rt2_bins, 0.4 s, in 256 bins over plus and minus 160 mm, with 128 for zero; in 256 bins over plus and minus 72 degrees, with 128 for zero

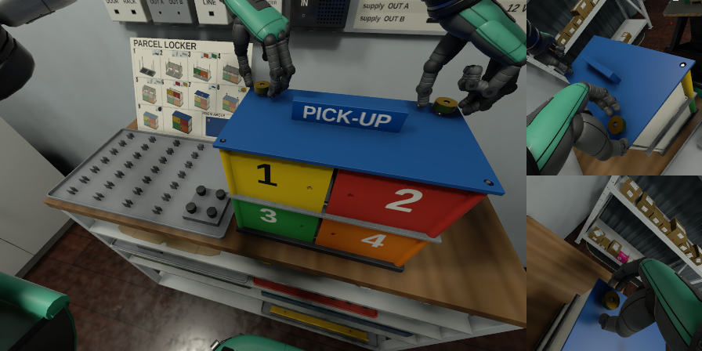R 515 -162 292, 0 -1 -100, 0 -100 1, 45, tips 15 17 124, 24 76 125, 7 76 125, -10 40 62, -22 39 58. L 516 135 293, 0 0 -100, 38 92 0, 44, tips 15 -17 125, 24 -76 125, 7 -76 126, -10 -40 62, -22 -40 57. Base. Head 15 40. Camera 144 23 476, 64 20 -74, 26 -96 -4

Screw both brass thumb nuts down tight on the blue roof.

0 128 128 128 129 128 181 139 128 128 128 128 128 128 128 128 128 128 128 130 128 128 128 129 127 128 128 128 178 137 128 128 128 127 128 128 128 128 128 128 128 130 128 128 128 128 128 128 128 128
